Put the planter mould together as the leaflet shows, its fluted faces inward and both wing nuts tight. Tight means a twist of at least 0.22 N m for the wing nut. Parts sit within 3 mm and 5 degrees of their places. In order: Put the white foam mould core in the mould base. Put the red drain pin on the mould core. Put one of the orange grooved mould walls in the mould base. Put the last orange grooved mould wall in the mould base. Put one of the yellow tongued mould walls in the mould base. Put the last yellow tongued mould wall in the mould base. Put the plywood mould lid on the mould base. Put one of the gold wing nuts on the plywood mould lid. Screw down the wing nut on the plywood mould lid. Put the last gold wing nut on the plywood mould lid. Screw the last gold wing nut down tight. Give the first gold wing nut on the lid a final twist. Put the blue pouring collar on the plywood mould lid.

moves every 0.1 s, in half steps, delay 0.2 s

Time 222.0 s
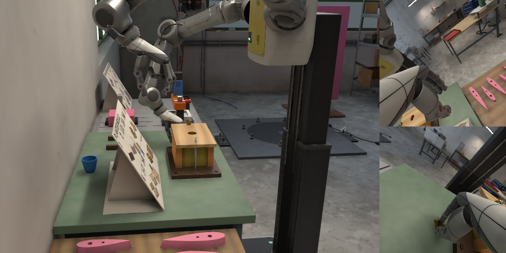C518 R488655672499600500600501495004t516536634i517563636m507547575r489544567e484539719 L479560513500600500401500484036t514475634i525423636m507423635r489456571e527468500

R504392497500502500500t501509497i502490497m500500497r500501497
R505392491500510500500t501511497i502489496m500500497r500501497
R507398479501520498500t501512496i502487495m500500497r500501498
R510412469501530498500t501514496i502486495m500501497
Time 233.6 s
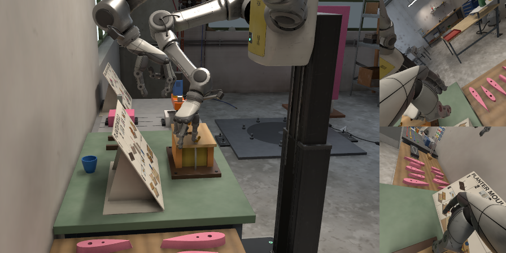C518 R503622582500600501445501416048t512508634i516596635m507547580r489544571e476528667 L479560512500600500401500484036t514475634i525423636m507423635r489456571e527468500

R518500539498480499500t499496500
R527500526500480500500t499494500
R536500513501482498500t499492500e499492497
R543500496501482498500t499493499e501494480
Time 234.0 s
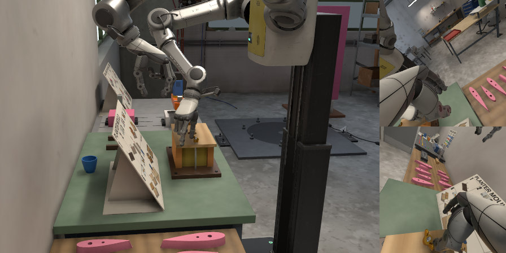C518 R504622589500600500458500409044t512511634i516596635m507547580r489544571e474526675 L479560513500600500401500484036t514475634i525423636m507423635r489456571e527468500

R543500482500480500500t499493499e503494470
R537498472500480500500
R528496465500482500500
R517498464500482500500t500501500
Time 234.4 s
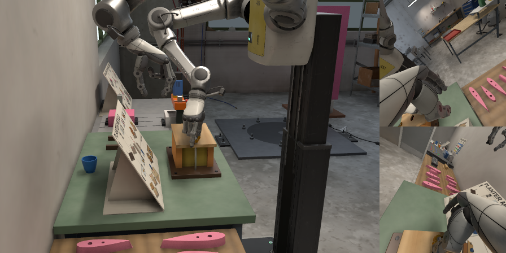C518 R510623588500600501469501405052t511504633i516596635m507547580r489544571e475525672 L479560512500600500401500485036t514475634i525423636m507423635r489456571e527468500

R505498469500482500500t500503501e503498481
R491498479500482500500t500504501e500502500
R481498492498482499500t501506501
R473500508498482499500t501507501
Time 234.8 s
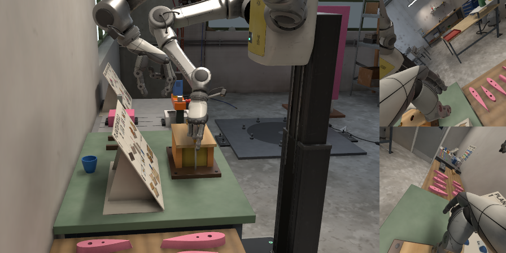C518 R514622581500600501482501402056t510500633i516596635m507547580r489544571e476524665 L479560512500600500401500484036t514475634i525423636m507423635r489456571e527468500

R468500521498482499500t501507500
R470500531500480500500t501505500
R480500537500480500500
R495500538499480502500t499496500
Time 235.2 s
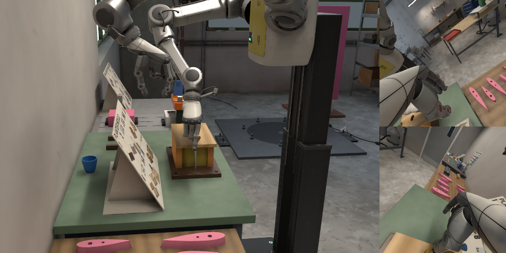C518 R509622581501600501496501400046t512510634i516596635m507547580r489544571e475522669 L480560512500600500401499484036t514475634i525423636m507423635r489456571e527468500

R514500537500480500500t499494500
R531500528500480500500t499493500
R539500516500482500500t499493499
R546500502500482500500t499493499
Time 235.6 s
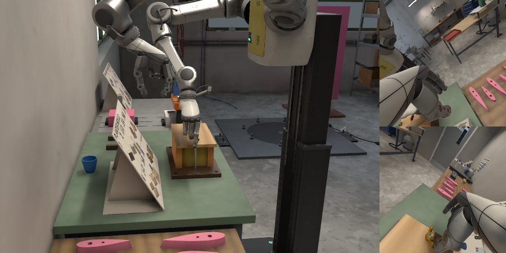C518 R509623588500600501511501401046t512510634i516596635m507547580r489544571e473520674 L479560512500600500401500484036t514475634i525423636m507423635r489456571e527468500

R547500493501482498500
R535500494
R517498498t500501500
Rt500502500
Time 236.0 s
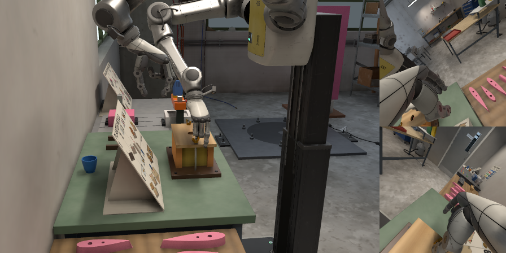C518 R517623588500600501524501403055t511501633i516596635m507547580r489544571e474520671 L479560512500600500401500484036t514475634i525423636m507423635r489456571e527468500

Rt500503500
Rt500504501
R510498494499494502500t501504501
R521500482499486502500t501505501
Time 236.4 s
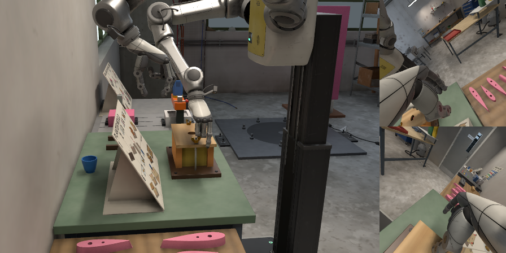C518 R518623588500600501524501403054t511502633i516596635m507547580r489544571e474520670 L479560513500600500401500484036t514475634i525423636m507423635r489456571e527468500

R522500476500482500500t501506500
R510498473500482500500t501507500
R493496480500482500500t501507500
R477498488500482500500
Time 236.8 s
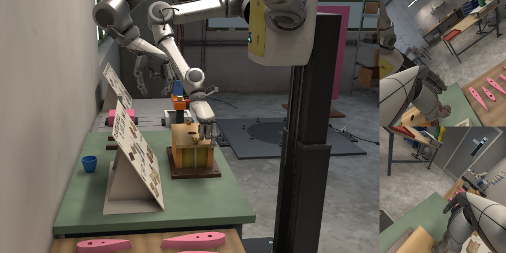C518 R521623584500600501533501405053t511503634i516596635m507547580r489544571e475519665 L479560512500600500401500484036t514475634i525423636m507423635r489456571e527468500

R468498501500482500500
R467498512498480499500
R469498524498480499500t500499500
R474498531500480500500t499496500
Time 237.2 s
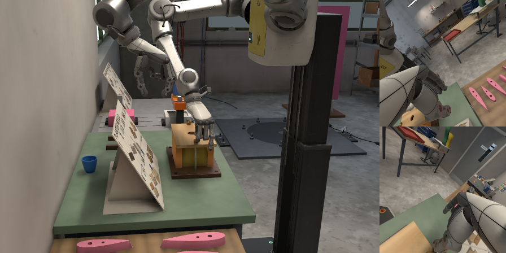C518 R517623582500600501545501410046t512510634i516596635m507547580r489544571e475516661 L479560512500600500401500484036t514475634i525423636m507423635r489456571e527468500

R487500536500482500500t499494500
R503500538500482500500t498492500
R521500536500482500500t498491500
R538498531500480500500t499492500
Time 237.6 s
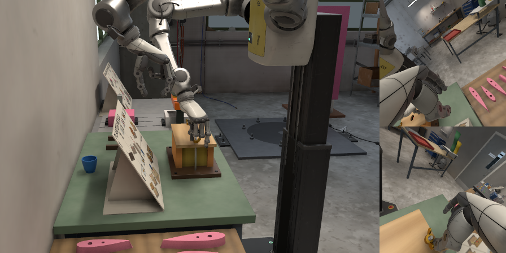C518 R513623587500600501556500417045t512511634i516596635m507547580r489544571e474513664 L479560512500600500401500484036t514475634i525423636m507423635r489456571e527468500

R546498520500480500500t499494500
R550498509500482500500
R545500497502482501500t500501500
R536502488500482500500
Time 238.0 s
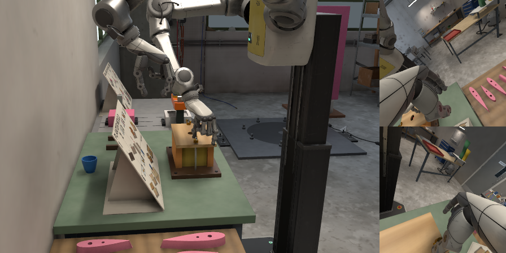C518 R520623592500600500567500426056t510500634i516596635m507547580r489544571e474512665 L479560513500600500401500484036t514475634i525423636m507423635r489456571e527468500

R521500482500482500500t501506500
R505498478500482500500t501508500
R486498479500480500500t501509500
R475498482500480500500t501508500
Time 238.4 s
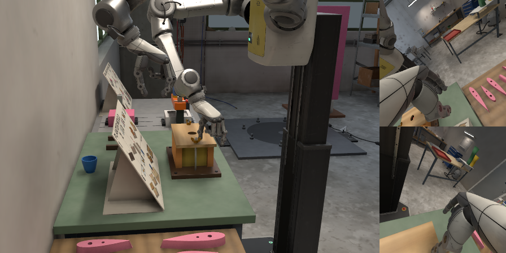C518 R525623590500600501575501434057t510498633i516596635m507547580r489544571e476512657 L479560512500600500401500484036t514475634i525423636m507423635r489456571e527468500

R465498493500480500500
R462498503500480500500e501500498
R465498515500482500500
R472498526500482500500t499495501
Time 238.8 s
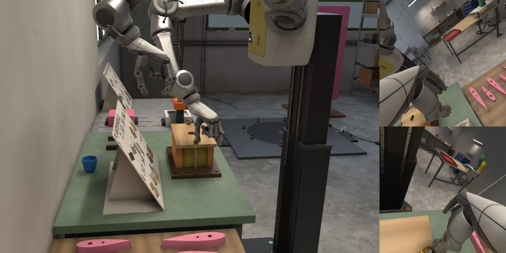C518 R521623586500600501585501447045t512511633i516596635m507547580r489544571e478510652 L480560512500600500401500484036t514475634i525423636m507423635r489456571e527468500

R486498535500482500500t499493501
R501500541499482502500t498491500
R519500542500482500500t499492499
R531500539500480500500t499494499
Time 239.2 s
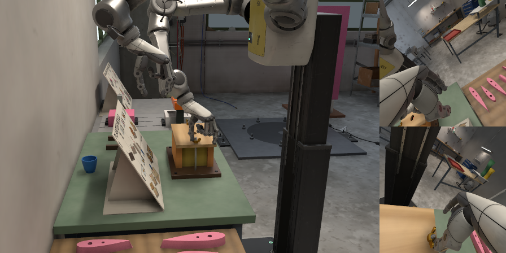C518 R517623591500600501591500458046t512510634i516596635m507547580r489544571e477509654 L479560512500600500401500484036t514475634i525423636m507423635r489456571e527468500

R540498531500480500500
R541498520500482500500
R537498506500482500500t500503500
R530500495502482501500t501504500
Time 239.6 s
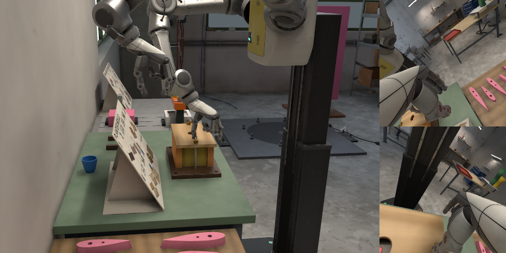C518 R522623598499600500596501471055t510500633i516596635m507547580r489544571e477508654 L479560513500600500401500484036t514475634i525423636m507423635r489456571e527468500

R516500483502482501500t501505501
R502498476500482500500t501505501
R495490479498486499500t501505501e506508489
R496480486e499502502
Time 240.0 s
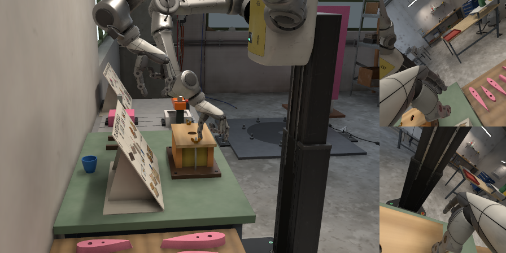C518 R527623596499600501599501484053t511503634i516596635m507547580r489544571e480508647 L479560512500600500401500484036t514475634i525423636m507423635r489456571e527468500

R486474497500498500500e494494511
R471476503e490494522
R454482505t500498499e487506534
R443492508t500498500e485524542
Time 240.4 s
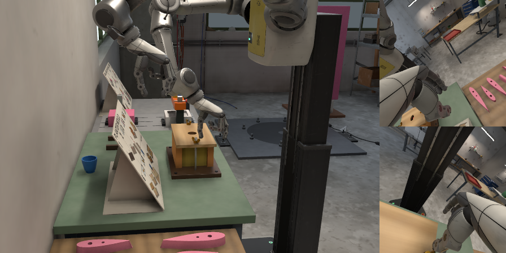C518 R525620594500600500599501489047t512508634i516596635m507547580r489544571e480507647 L479560512500600500401500484036t514475634i525423636m507423635r489456571e527468500

R443498508t500498500e487528536
R450500509
R467500507
hold
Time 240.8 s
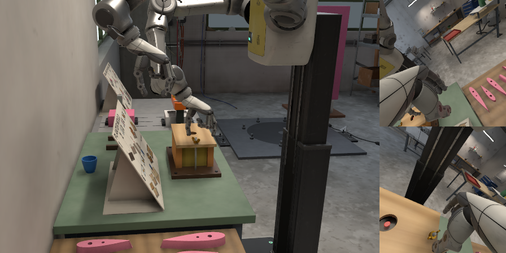C518 R515618595500600500599500489050t511506634i516596635m507547580r489544571e477510654 L479560512500600500401500484036t514475634i525423636m507423635r489456571e527468500

hold
hold
hold
hold
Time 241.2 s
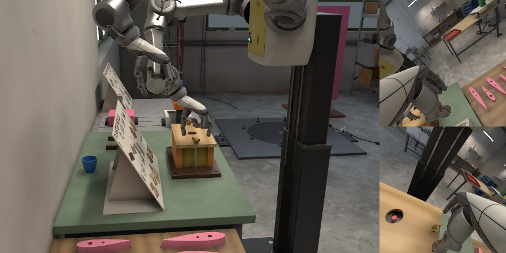C518 R511618595500600500599500489050t511506634i516596635m507547580r489544571e477510656 L479560512500600500401500484036t514475634i525423636m507423635r489456571e528468500

R501498503
R500498504
hold
hold
hold
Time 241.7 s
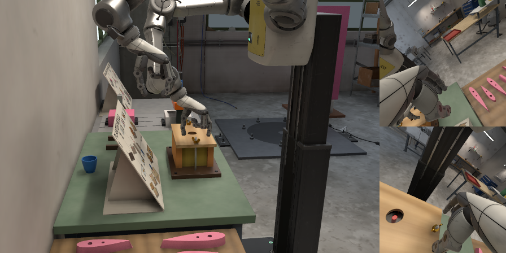C518 R510618595500600500599500489050t511506634i516596635m507547580r489544571e476510656 L479560512500600500401500484036t514475634i525423636m507423635r489456571e527468500

R502506501500494500500t500501500i500498500
R502514501500490500500t501504500i500494500e505526491
R502516501500486500500t501508500i500491500e506530494
R502516501500488500500t502510500i500490500e506530494
R502514501499488502500t501510500i500490500e506522494
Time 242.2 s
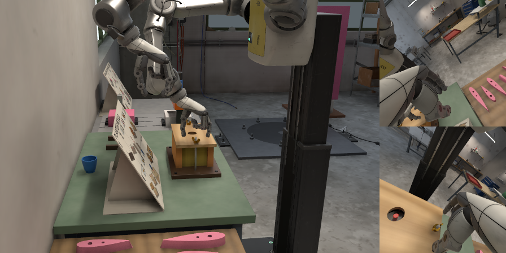C518 R510620595500600500600500492048t511507634i516594635m507547580r489544571e477512655 L479560512500600500401500484036t514475634i525423636m507423635r489456571e527468500

R504514502499488502500t501509500i500489500 L503498504
R501510503500490500500t501508500i500489500
R504508502500492500500t501507500i500489500
R502506501500494500500t501508500i500489500
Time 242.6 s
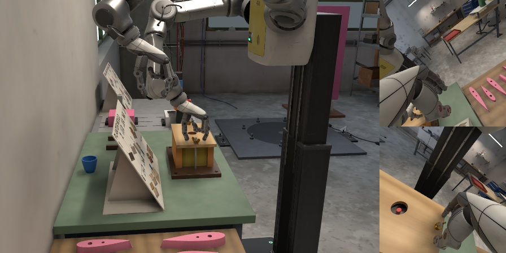C518 R510623595499600500600501501029t513519634i516581635m507547580r489544571e478516654 L479560512500600500401500484036t514475634i525423636m507423635r489456571e527468500

R502504501500496500500t501509500i500492500e503516499
R501502503t502510500i501494500e501520507
R502502505499504502500t500503500e498518512
R500502504499514502500t501507498i502489497m500500499r500500499e496512516
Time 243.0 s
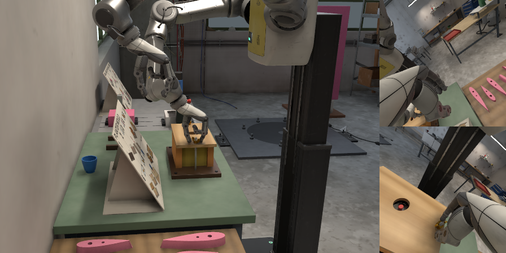C518 R510625595500600500600500506013t515528634i516568636m507547580r489544571e479518653 L479560512500600500401500484036t514475634i525423636m507423635r489456571e527468500

R500500504500524500500t501512496i503482494m500500496r500500497
R500500504500532500500t501517494i503479492
R498500504500538500500t501516494m500500497r500500497
R498500504499540502500t501517494i503480492m500500497r500500497
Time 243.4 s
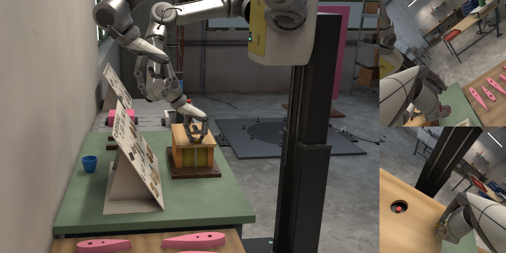C518 R511625595500600500600500497005t516535634i517564635m507547578r489544570e478520656 L480560512500600500401500484036t514475634i525423636m507423635r489456571e527468500

R500498504499538502500t501516495m500500497r500500497
R500498504499528502500t501516495m500500497r500500497
R500500504500514500500t501516495m500500497r500501497
Rt501516495m500500497r500501497
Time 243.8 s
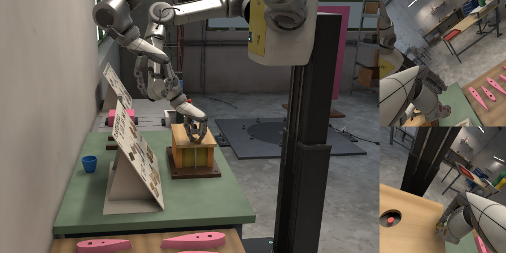C518 R511625595499600500596501471004t516535633i517563635m507547574r489544566e476520663 L479560513500600500401500484036t514475634i525423636m507423635r489456571e527468500

R500500504500502500500t501516495m500500497r500501497
Rt501516495m500500497r500501498
Rt501517495m500501497
R500500504499504502500t501517495r500501499
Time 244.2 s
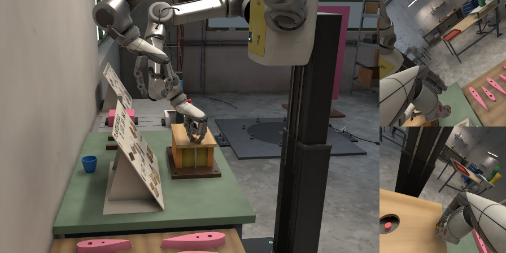C518 R511625595500600500594500466004t516535633i517563635m507547571r489545562e475520664 L479560512500600500401500484036t514475634i525423636m507423635r489456571e527468500

R498500504499526502500t501517495
R498500504500550500500t501517494
R498500504500564500500t501517494
R500500504500568500500t501516494
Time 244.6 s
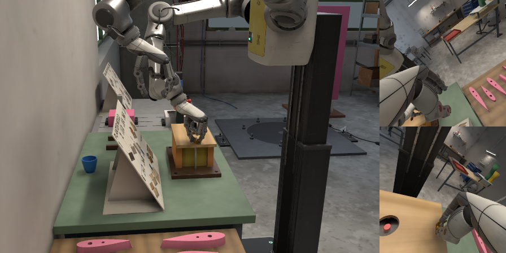C518 R511625595499600500591501460005t516535634i517563635m507548568r489546560e475520666 L479560512500600500401500484036t514475634i525423636m507423635r489456571e527468500

R500500504499568502500t501516494
R500500504499568502500t501517495
R500500504500568500500t501517495
R499500506500568500500t501517495
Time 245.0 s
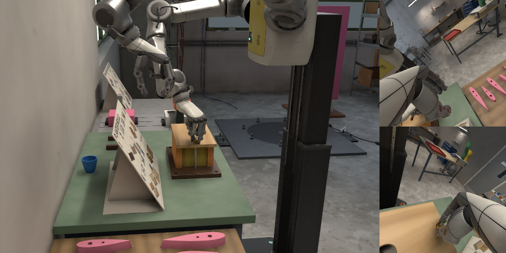C518 R511625595500600501569501427005t516535633i517563635m507549568r489546560e473517673 L479560513500600500401500484036t514475634i525423636m507423635r489456571e527468500

R499500506499568502500t501517494
R500500504499568502500t501517494
R500498504499568502500t501517494e502502483
R502498505500568500500t501518494
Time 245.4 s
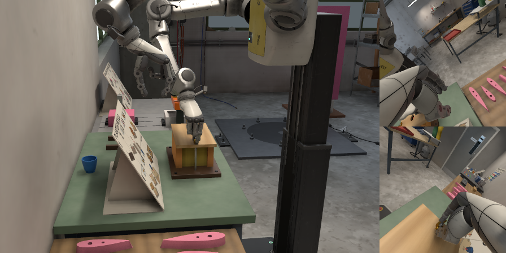C518 R510625595500600501523501403005t516535634i517563635m507548568r489546560e473515673 L479560512500600500401500484036t514475634i525423636m507423635r489456571e527468500

R502498505500568500500t501518494
R502498505502568501500t501518494e507528483
R502500505501568503500t501518494e509534480
R502500505501568503500t501518494
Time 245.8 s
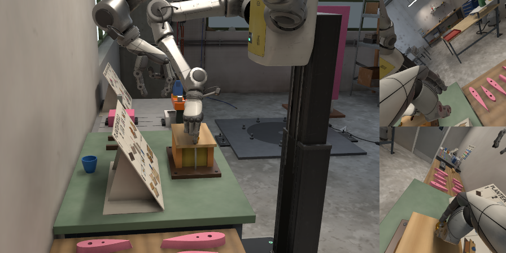C518 R510625595501600500477501403005t516534634i517562635m507548568r489546560e474517671 L479560512500600500401500484036t514475634i525423636m507423635r489456571e527468500

R502498505499568502500t501518494i503481493e514562494
R503498506500566500500t501518494e518574505
R503500506502544501500t501519494
Rt501520494
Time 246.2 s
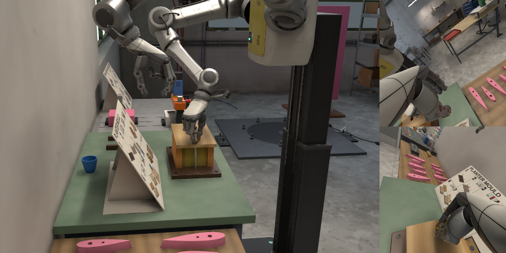C518 R510625595501600500437501423006t516533634i517561635m507548568r489546560e476526668 L479560512500600500401500484036t514475634i525423636m507423635r489456571e527468500

Rt501520494
Rt501520494
Rt501516496i502487496
R506500506500494500500t500505499i501495499
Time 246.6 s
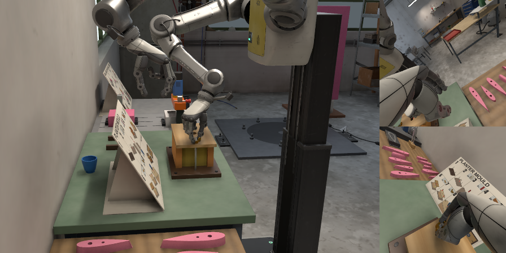C518 R510625595501600501424501435006t516533634i517561635m507548568r489546560e477532669 L479560512500600500401500484036t514475634i525423636m507423635r489456571e527468500

R506500506500482500500t500499500i500500499
R504500505500478500500i500500499
R504500505500482500500t500498500i500500499
R503500504500490500500t500498500
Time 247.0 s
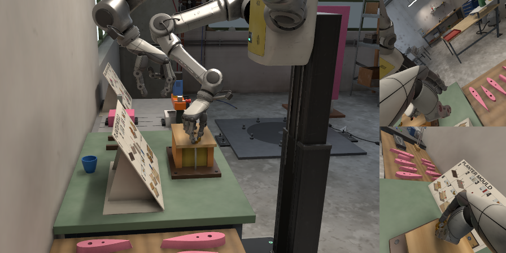C518 R510625595500600500429501430007t516533634i518563636m507548568r489546560e477531669 L479560513500600500401500484036t514475634i525423636m507423635r489456571e527468500

Rt499497500i499501500
R503498504t499494500i499508500m500499503r500499503
Rt498490500i498515500m500499505r500498506
Ri499517500m500497505r500497507
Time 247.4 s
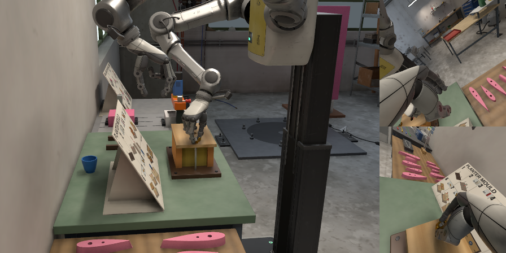C518 R511625595500600501435501424011t515530634i517565635m507548568r489546560e476529670 L479560512500600500401500484036t514475634i525423636m507423635r489456571e527468500

Rt500496500i500508500m500500507r500499506
Rt500501500i500501500m500500507r500500505
Rr500500503
Ri500498500m500500503
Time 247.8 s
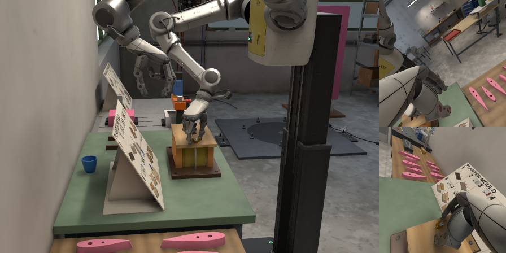C518 R511625596501600501435501424026t514521634i516581635m507546574r489543568e476529671 L479560513500600500401500484036t514475634i525423636m507423635r489456571e527468500

R503498499r500500501
hold
hold
hold
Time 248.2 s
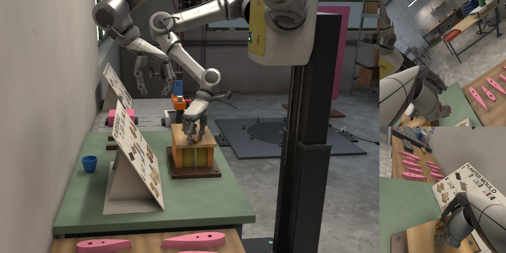C518 R511625595501600501435501424024t514523634i516579635m507547580r489544571e476529670 L479560512500600500401500484036t514475634i525423636m507423635r489456571e527468500

R503470504t499496500i500504500e494474499
R503442506500496500500t499495500i500505500e486446506
R502436517500482500500e483432518
R502450530500470500500e482430538
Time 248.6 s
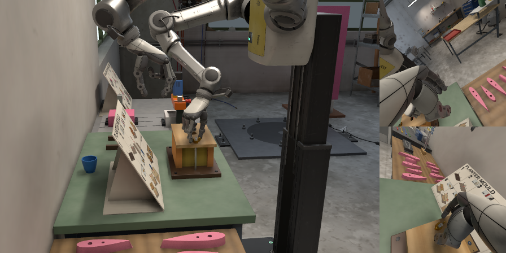C518 R511621595501600500435501424027t514521634i516581635m507547580r489544571e476528670 L479560512500600500401500484036t514475634i525423636m507423635r489456571e527468500

R499470540500462500500e487442545
R496486541500460500500
R494496540501458498500
R494498540501460498500
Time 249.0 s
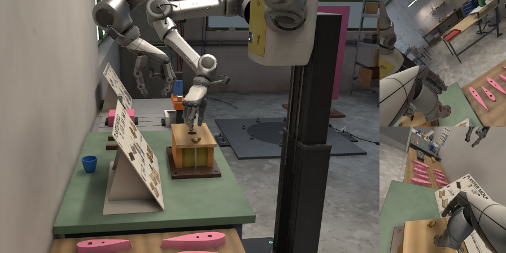C518 R510613601500600501452500412031t513518634i516584635m507547580r489544571e473515676 L479560512500600500401500484036t514475634i525423636m507423635r489456571e527468500

R494498540500460500500
R497500539500460500500e500474547
R496500541501458498500e501474546 Le492506502
R496500541501458498500e501480546
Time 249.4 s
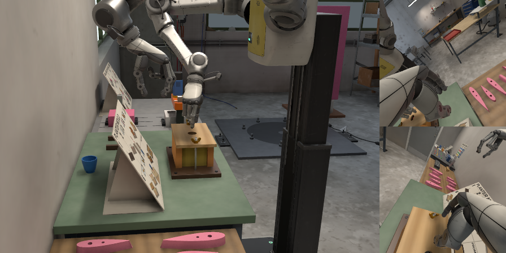C518 R509612608499600501479500402031t513518634i516584635m507547580r489544571e472509686 L479560512500600500401500484036t514475634i525423636m507423635r489456571e527468500

R495502543501460498500e501486548
R495498543501460498500e503482545
R496500541501460498500e505492546
R496502541500460500500e504494543
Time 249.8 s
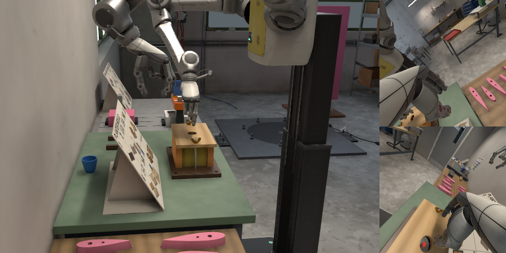C518 R508612615499600501504501400031t513518634i516584635m507547580r489544571e472504695 L479560512500600500401500485036t514475634i525423636m507423635r489456571e527468500

R497500539498460499500
R494500540501458498500
R494502540501458498500
R494500540501460498500
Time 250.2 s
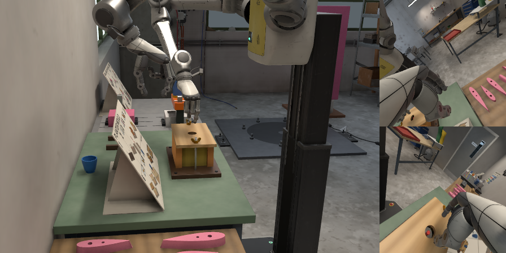C518 R507612624499600500535500406031t513518634i516584635m507547580r489544571e473503703 L479560512500600500401500484036t514475634i525423636m507423635r489456571e527468500

R498502542501460498500
R496502541502460501500
R496500541502460501500
R497498539500460500500
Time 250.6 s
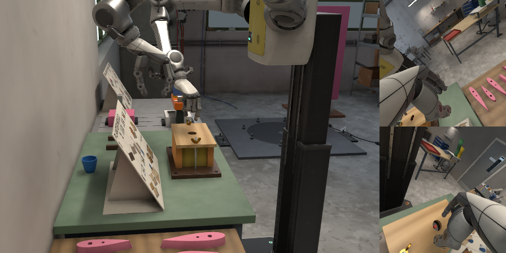C518 R506612631500600500558500418031t513518634i516584635m507547580r489544571e474503709 L479560513500600500401500484036t514475634i525423636m507423635r489456571e527468500

R497500539501460498500e502506508
R496500541503460499500e502506505
R496500541502460501500
R497500539500460500500
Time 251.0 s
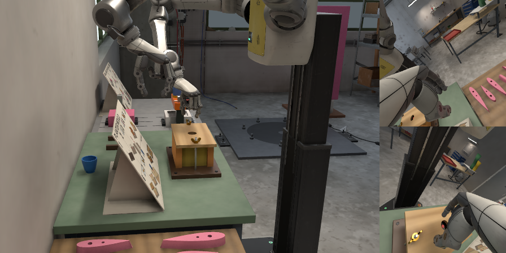C518 R505612638499600500578500438031t513518634i516584635m507547580r489544571e475502711 L479560513500600500401500484036t514475634i525423636m507423635r489456571e527468500

R497504539501460498500
R496510537503460499500
R497524530502468501500
R499536520502480501500
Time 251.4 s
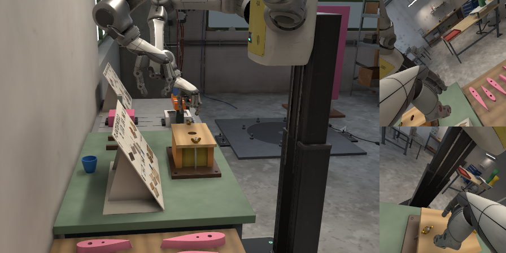C518 R504613647500600499594500465031t513518634i516584635m507547580r489544571e475502712 L479560513500600500401500484036t514475634i525423636m507423635r489456571e528468500

R501530512502490501500
hold
R503500504
hold
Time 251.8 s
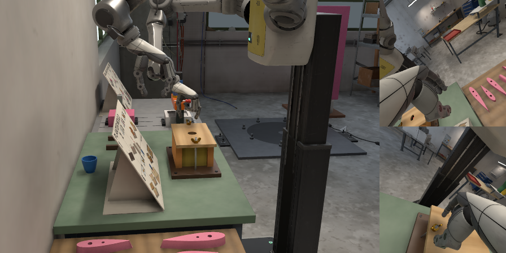C518 R503619651499600500598501478031t513518634i516584635m507547580r489544571e474506710 L479560513500600500401500484036t514475634i525423636m507423635r489456571e527468500

hold
hold
R502510501t501505500i500497500
R502520501500502500500t501508500i500493500
R502526501t502511500i500490500
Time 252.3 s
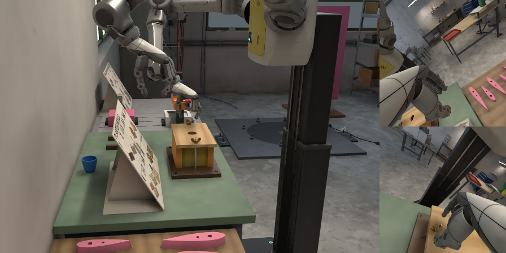C518 R503618651499600500598501478031t513518634i516584635m507547580r489544571e474506709 L479560513500600500401500484036t514475634i525423636m507423635r489456571e528468500

R502522501t502511500i500489500
R502518501t502510500i501489500
R502512501500502500500t502509500i501489500
R504506502t500503499i500496499
